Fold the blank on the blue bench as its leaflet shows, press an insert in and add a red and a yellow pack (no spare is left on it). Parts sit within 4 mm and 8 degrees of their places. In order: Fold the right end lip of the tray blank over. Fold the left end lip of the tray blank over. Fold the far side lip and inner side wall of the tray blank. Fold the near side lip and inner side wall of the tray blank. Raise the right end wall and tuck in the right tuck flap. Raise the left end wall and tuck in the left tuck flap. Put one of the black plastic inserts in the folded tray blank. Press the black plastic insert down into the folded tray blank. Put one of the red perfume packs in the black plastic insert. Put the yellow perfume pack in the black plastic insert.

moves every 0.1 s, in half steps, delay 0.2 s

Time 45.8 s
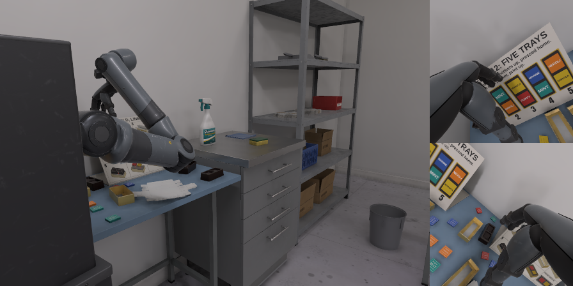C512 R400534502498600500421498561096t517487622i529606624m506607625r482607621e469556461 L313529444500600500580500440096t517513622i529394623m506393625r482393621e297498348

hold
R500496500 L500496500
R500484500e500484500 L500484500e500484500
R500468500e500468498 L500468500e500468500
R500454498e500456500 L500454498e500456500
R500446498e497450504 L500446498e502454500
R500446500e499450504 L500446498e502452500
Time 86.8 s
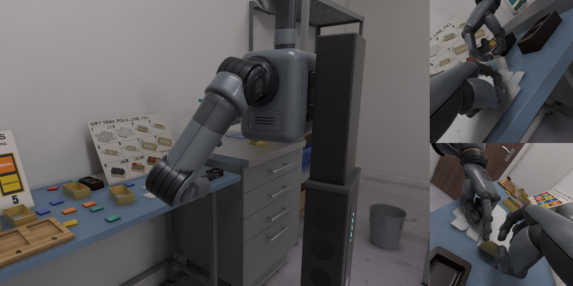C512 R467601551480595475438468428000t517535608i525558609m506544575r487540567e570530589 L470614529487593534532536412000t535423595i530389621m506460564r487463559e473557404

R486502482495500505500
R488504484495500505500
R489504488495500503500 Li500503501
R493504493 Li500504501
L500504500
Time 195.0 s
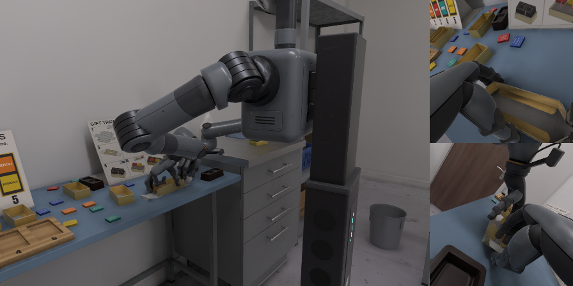C512 R467604547472588463446453430025t517527623i525569624m506568624r487540566e573543582 L447604524508597521598488517090t517506623i528400625m506400625r487460567e448533431

R491500493498500502500m500496499r500500497
R495504493488498511500t499497501i500501501m500500501r500500502
R497502495484498514500i500503501
R494500497491498507500t500499501i500501500m500499500r500500502
R493494495502498500500t500499501i500499500m500499500r500500501
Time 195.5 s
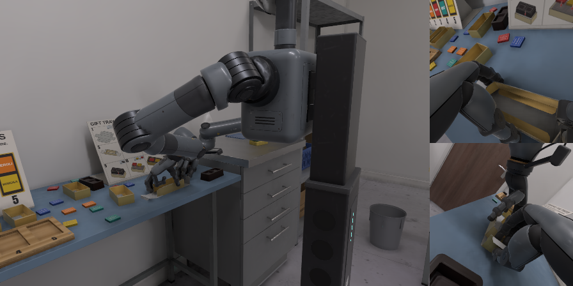C512 R466604545471588462447452430016t517532622i525565624m506565624r487540565e571542583 L447604524508597521598488517090t517506623i528400625m506400625r487460567e448533431

R493490495t500503500i500496500m500496500
R497490495500498502500
R496492497491498507500t500502500i500496500
R496494499484500512500t500502500i500499500
R498496500480500513500t500499500i500499500m500501500
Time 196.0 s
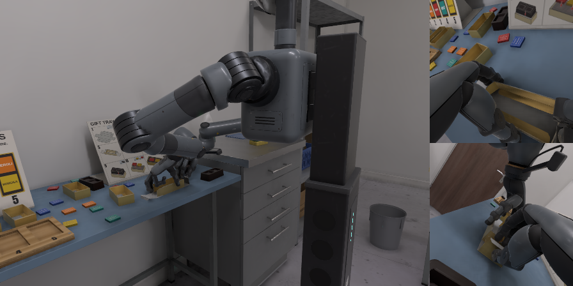C512 R465602543470587461450450429014t517532623i525563624m506562624r487540567e571543582 L447604524508597521598488517090t517506623i528400625m506400625r487460567e448533431

R496496499480502513500t500499500i500501500m500500501
R491490491484504510500t500497500i500502500m500502500
R486486484489504505500t500497500i500503500m500502500
R482482481490504503500t500491501i501508501m500509500e494504497
R482484481487504504500t500498500i500503500m500504500
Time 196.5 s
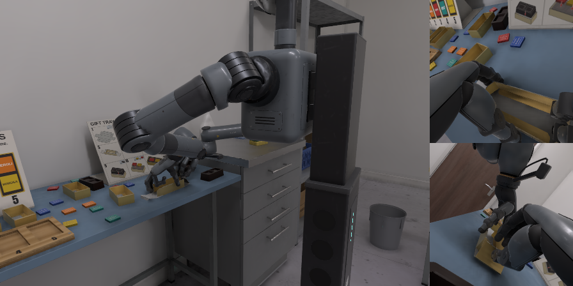C512 R463599542460575448455434439015t517531623i525563624m506562625r487540567e573549577 L447604524508597521598488517090t517506623i528400625m506400625r487460567e448533431

R486490486487502506500t500493500i501506500m500507500
R491496491489500509500t500498500i500501500m500501500
R495500493489500509500t500493500i501507500m500506500
R497502495491500507500t500490500i501508500m500508500
R496502497495500505500t500490500
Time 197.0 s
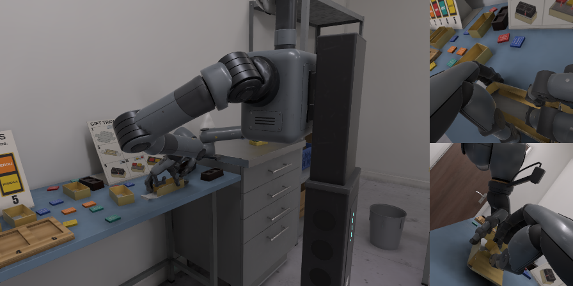C512 R460595538455567441458426447030t517523624i526570625m506570625r487540567e571552575 L447604524508597521598488517090t517506623i528400625m506400625r487460567e448533431

R498500500498500502500t500494500
Rt500499500
Rt500502500
hold
R499502504502500498500t500503500i500499500m500499500
